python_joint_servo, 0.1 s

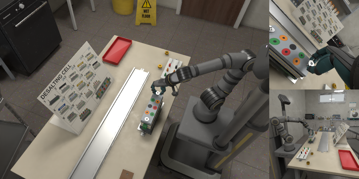R joints -48 -34 -13 132 -35 54 49, 339 109 122, 0 0 -100, 100 0 0, 17, tips 13 23 104, 20 53 105, 5 53 105. Torso joints 386. Base. Camera 189 754 1033, 24 -54 -80, -92 -40 0
arm.servo_j([-0.840, -0.598, -0.230, 2.304, -0.608, 0.950, 0.859])
arm.gripper.move(0.017)
arm.move_thumb(0.013, 0.023, 0.104)
arm.move_index(0.020, 0.053, 0.105)
arm.move_middle(0.005, 0.053, 0.105)
torso.move(0.386)
base.move(0.000, 0.000, 0.000)

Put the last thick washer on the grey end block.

arm.servo_j([-0.841, -0.600, -0.241, 2.308, -0.600, 0.943, 0.854])
arm.gripper.move(0.015)
arm.move_thumb(0.013, 0.025, 0.104)
arm.move_index(0.020, 0.052, 0.105)
